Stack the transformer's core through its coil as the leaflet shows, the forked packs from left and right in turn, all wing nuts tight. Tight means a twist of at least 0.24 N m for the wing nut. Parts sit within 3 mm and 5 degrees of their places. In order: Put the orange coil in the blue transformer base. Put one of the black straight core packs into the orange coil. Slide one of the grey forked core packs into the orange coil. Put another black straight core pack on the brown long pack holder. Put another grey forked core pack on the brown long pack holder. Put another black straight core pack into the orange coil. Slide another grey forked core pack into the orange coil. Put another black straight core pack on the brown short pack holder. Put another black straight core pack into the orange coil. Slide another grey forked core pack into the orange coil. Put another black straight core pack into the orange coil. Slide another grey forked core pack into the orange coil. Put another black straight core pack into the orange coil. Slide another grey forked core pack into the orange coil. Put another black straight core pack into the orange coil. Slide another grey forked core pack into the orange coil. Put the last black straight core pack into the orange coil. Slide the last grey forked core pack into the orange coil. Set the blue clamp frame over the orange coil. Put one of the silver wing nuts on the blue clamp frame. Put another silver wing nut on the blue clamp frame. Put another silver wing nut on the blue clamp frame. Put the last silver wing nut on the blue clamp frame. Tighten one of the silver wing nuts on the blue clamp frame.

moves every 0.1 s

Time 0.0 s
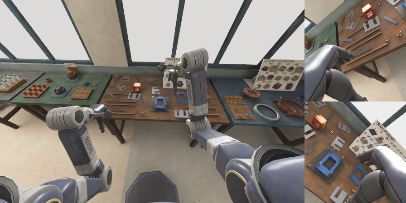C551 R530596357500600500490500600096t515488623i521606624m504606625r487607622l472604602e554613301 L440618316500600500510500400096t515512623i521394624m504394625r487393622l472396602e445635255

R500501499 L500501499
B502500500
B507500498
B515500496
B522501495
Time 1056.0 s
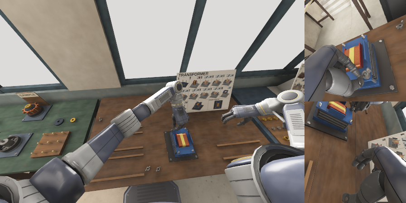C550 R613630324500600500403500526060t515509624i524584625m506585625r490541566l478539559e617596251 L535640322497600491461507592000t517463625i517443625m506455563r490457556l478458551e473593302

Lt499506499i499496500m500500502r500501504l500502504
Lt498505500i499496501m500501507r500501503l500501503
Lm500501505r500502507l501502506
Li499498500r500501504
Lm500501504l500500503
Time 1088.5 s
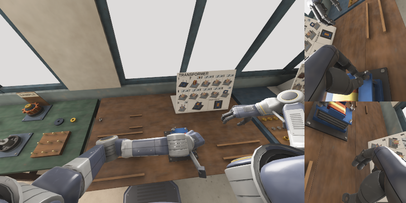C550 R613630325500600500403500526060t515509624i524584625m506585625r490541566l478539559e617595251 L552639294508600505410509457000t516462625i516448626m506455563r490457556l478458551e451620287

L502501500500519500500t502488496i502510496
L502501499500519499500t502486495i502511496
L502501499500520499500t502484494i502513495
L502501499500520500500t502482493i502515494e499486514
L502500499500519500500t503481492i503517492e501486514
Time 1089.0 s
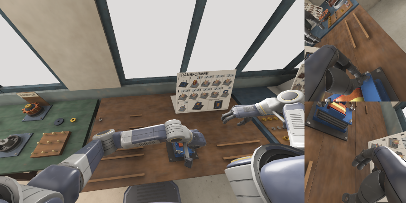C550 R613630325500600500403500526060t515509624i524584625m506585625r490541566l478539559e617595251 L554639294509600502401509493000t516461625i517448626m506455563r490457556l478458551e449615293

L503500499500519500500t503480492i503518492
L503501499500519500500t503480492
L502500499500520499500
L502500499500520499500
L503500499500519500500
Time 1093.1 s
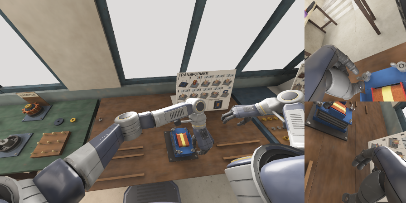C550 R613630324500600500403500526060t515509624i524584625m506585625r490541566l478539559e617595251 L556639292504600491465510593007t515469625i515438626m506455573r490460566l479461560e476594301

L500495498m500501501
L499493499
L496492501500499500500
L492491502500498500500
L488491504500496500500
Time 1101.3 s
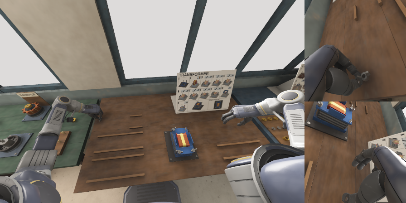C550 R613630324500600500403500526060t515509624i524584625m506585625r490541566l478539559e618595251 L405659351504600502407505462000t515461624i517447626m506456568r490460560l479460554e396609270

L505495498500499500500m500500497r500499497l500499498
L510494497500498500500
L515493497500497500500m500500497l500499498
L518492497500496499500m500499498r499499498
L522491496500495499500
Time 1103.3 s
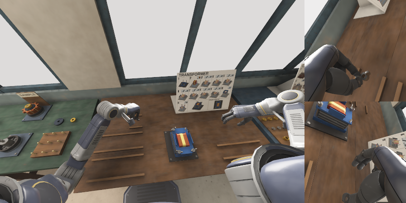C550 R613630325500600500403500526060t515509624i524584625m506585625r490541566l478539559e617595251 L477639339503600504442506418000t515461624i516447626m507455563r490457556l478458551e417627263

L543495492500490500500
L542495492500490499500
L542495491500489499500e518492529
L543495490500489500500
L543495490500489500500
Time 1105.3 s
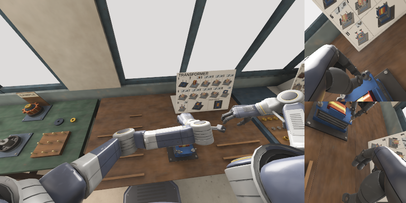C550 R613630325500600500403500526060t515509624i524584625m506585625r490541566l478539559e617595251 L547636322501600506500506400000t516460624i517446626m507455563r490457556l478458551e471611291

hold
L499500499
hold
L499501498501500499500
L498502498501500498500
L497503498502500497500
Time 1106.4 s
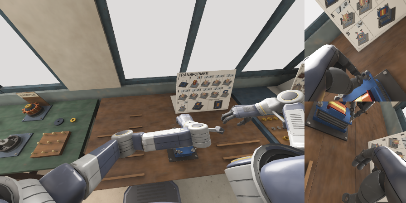C550 R613630325500600500403500526060t515509624i524584625m506585625r490541566l478539559e617595251 L547637322505600508501508400000t516460624i516446626m507455563r490457556l478458551e469612290

L498502499
L498502499
L499502499
L499502499
L499502499
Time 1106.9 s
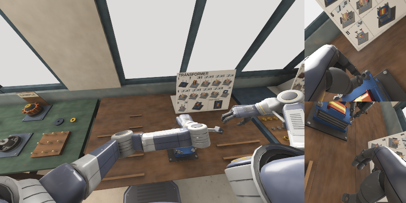C550 R613630325500600500403500526060t515509624i524584625m506585625r490541566l478539559e617595251 L547638322505600508501508400000t516460624i516446626m507455563r490457556l478458551e469613290

L499503499
hold
L499502499
L500502499
L500502499
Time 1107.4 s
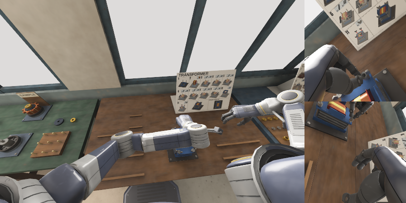C550 R613630325500600500403500526060t515509624i524584625m506585625r490541566l478539559e617595251 L547639322504600508502508400000t516460624i516446626m507455563r490457556l478458551e469613289

L499502498
L499502498t501490496
L499502499
L499502499
hold
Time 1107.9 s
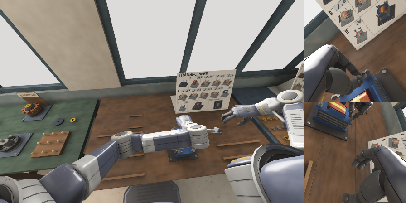C550 R613630325500600500403500526060t515509624i524584625m506585625r490541566l478539559e617595251 L547640322504600508502508400000t516460624i516446626m507455563r490457556l478458551e468614289

hold
hold
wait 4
L499500500501509500500
L499500501501517500500
L498500502500519499500
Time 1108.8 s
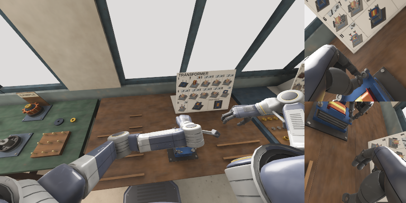C550 R613630324500600500403500526060t515509624i524584625m506585625r490541566l478539559e617595251 L547640322506600508485509401000t516461624i516446626m507455563r490457556l478458551e465615289

L498500503500519499500
L499500503500519500500
L499500502500519500500
L500500502500519500500
L500500502500519499500e485497506
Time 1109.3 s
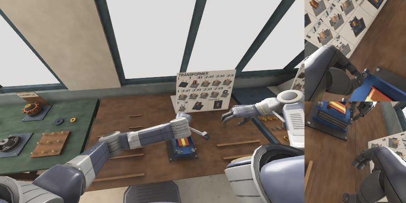C550 R613630325500600500403500526060t515509624i524584625m506585625r490541566l478539559e617596251 L547640324508600505451508413000t516461624i516447626m507455563r490457556l478458551e455617290

L500500502500520499500t499489496
L500500503500520500500
L500500503500519500500
L500500502500519500500
L500500502500519499500
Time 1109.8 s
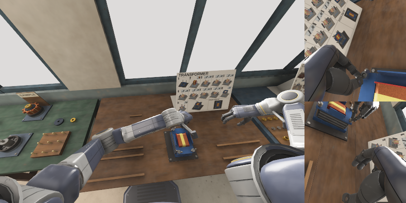C550 R613630325500600500403500526060t515509624i524584625m506585625r490541566l478539559e617595251 L548640325509600502422508437000t516461624i516447626m507455563r490457556l478458551e448615293

L501500502500519499500
L501500502500519500500
L501500502500519500500
L501500502500519500500
L500500502500519500500
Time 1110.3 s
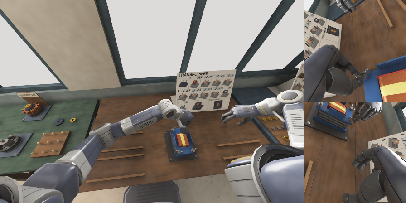C550 R613630325500600500403500526060t515509624i524584625m506585625r490541566l478539559e617595251 L549640326509600498405508469000t516461624i516447626m507455563r490457556l478458551e446611297

L501500502500519500500
L501500502500519500500
L501500501500519500500
L501500501499518499500e509487509
L501500501499512499500e507490507
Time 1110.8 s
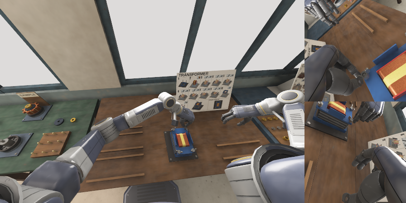C550 R613630325500600500403500526060t515509624i524584625m506585625r490541566l478539559e617595251 L550640326509599494400509503000t517461624i516447626m507455563r490457556l478458551e449606301

L500500500500504500500
L499500500t498490496
hold
L499500499500500500500
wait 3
Lt498491497i502509497
Lt499496499i501504499
Lt500501500i500499500
Lt500502500i499498500
Lt500503500i499497500
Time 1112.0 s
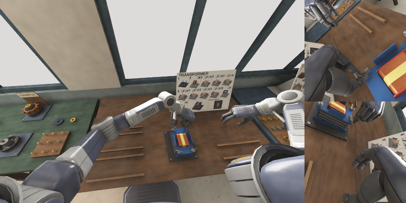C550 R613630324500600500403500526060t515509624i524584625m506585625r490541566l478539559e617595251 L550640326509599495401509505000t517463624i517445626m507455563r490457556l478458551e450605301

Lt500504500i499496500
Lt499505500i499494500m500501504r500502504l501502502
Lt499503500l500501503
Lm500501508r500502507l501502506
hold
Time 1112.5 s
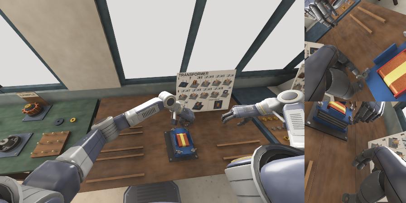C550 R613630324500600500403500526060t515509624i524584625m506585625r490541566l478539559e617595251 L550640326509599494401509505005t516467624i515439626m507457567r490459560l478460554e450605301

Lm500499504l500500503
L500499499i500500499m500500502r500500502l500500502
L500497499501499501500m500500502r500500502l500500502
L500494499502498503500r500500502
L500492499502498503500m500500502
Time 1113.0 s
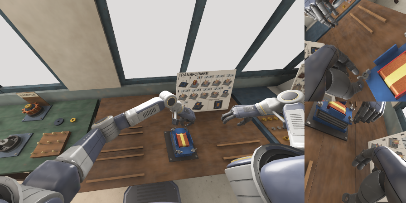C550 R613630324500600500403500526060t515509624i524584625m506585625r490541566l478539559e617595251 L550638326507600496400507503005t516467624i516439625m507457573r490459565l479460559e451604302

L502492498502498503500l500501501
L503493496501498503500
L505494495502499503500
L507496494502499503500
L506497494501499502500
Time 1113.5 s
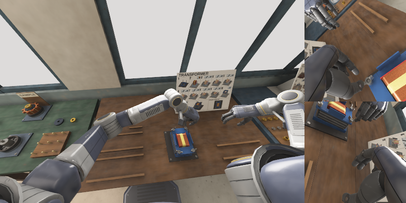C550 R613630324500600500403500526060t515509624i524584625m506585625r490541566l478539559e617595251 L552635325501600499400501501005t516467624i515438625m507457574r490459566l479461560e454600304

L504498495501499501500
L502499496501499501500
hold
hold
hold
Lt509496500i499491502m499500503r500500501
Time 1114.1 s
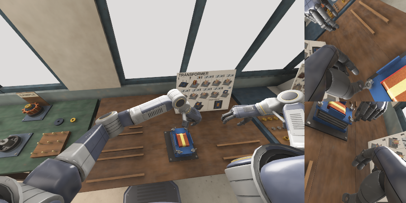C550 R613630324500600500403500526060t515509624i524584625m506585625r490541566l478539559e617595251 L554634324499600500400499499005t516467624i515438625m507457574r490459566l479461560e455599304

Lt533482494i498467500m499497522r500501512l500501503
Lt547465480i505439488m496460549r497484542l498496524
Lt540451464i507437477m495406535r494437551l489464543
Lt510446457i510456477m498401507r493403523l484426529
Lt492460467i508480485m503435483r494414490l484422500
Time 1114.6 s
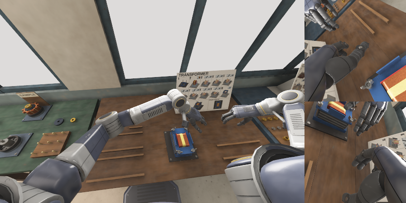C550 R613630324500600500403500526060t515509624i524584625m506585625r490541566l478539559e617595251 L554634324499600500400499499030t567409584i523364605m502363616r483383617l467409604e455599304

Lt491480483i505492493m503479486r499463485l489459489
Lt493495497i500503503r500491493
Lt498510507i493530520m499531515r501514509l500503502
Lt492525513i490563527m500581508r503558514l502525511
Lt482538511i493576517m502595475r506591486l511564500
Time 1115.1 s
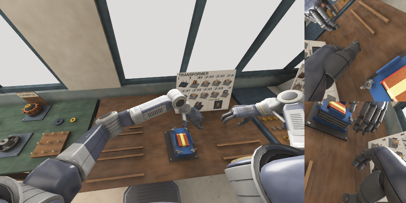C550 R613630324500600500403500526060t515509624i524584625m506585625r490541566l478539559e617595251 L554634324499600500400499499000t552413586i517404627m504412624r484401620l464400601e455599304

Lt470545499i498560503m503568454r507578454l515571472
Lt475534494i502530497m502525463r504538450l510548458
Lt483522496i501510498l506514468
Lt493508498i500503499m500501494r500500492l503501490
Lt496504498i500504499m500500495r500500497l501499496
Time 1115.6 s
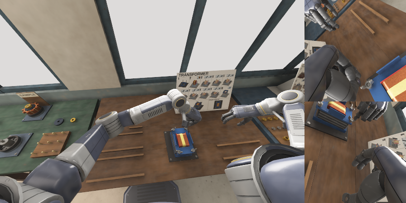C550 R613630324500600500403500526060t515509624i524584625m506585625r490541566l478539559e617595251 L554634324499600500400499499000t523454582i517449625m506457577r490460567l477462562e455599304

L499503499i501504499
L498505499
L498506499
L498506499
L498506498
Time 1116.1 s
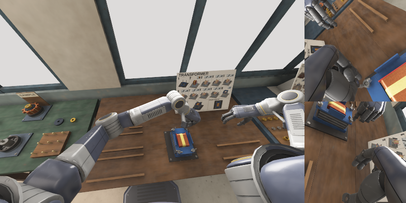C550 R613630324500600500403500526060t515509624i524584625m506585625r490541566l478539559e617595251 L553637324499600500400499499000t521456580i518452625m506456575r490460566l478461560e455600304

L498506498
L498506499
L499506499
L499506497
L499505496
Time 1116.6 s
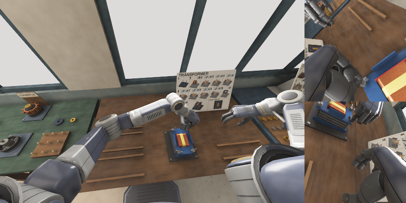C550 R613630324500600500403500526060t515509624i524584625m506585625r490541566l478539559e617595251 L553640323499600500400499499000t521456580i518452625m506456575r490460566l478461560e454602303

L498503495
L497502494
L496501493i499500500
L496501493
L495501494
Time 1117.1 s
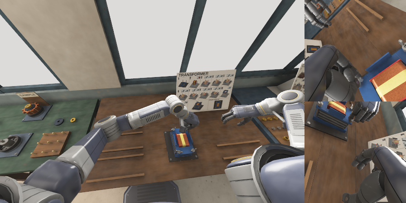C550 R613630324500600500403500526060t515509624i524584625m506585625r490541566l478539559e617595251 L552640320499600500400499499000t521456580i517451625m506456575r490460566l478461560e453603302

L494501496
L494501495e495499502
L494501495i500504499
L493500497
L493501498i501506498
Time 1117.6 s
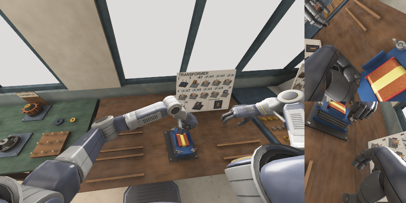C550 R613630324500600500403500526060t515509624i524584625m506585625r490541566l478539559e617595251 L549640319500600500400500499000t521456580i517449626m506456575r490460566l478461560e450604302

L493501498i501506498
L493500500
L493500502i501505498
L493501502i501506498
L494501502i501506498
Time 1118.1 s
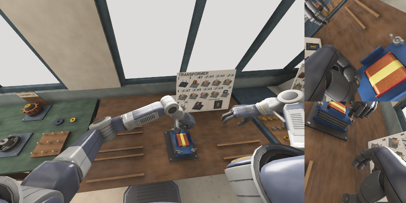C550 R613630324500600500403500526060t515509624i524584625m506585625r490541566l478539559e617595251 L546640319499600500400499499000t521456580i518455624m506456575r490460566l478461560e447605301

L495500503i501505498
L496500504i500501500
L496500505i499499501
L497500504i499497501
L498500504i499497501
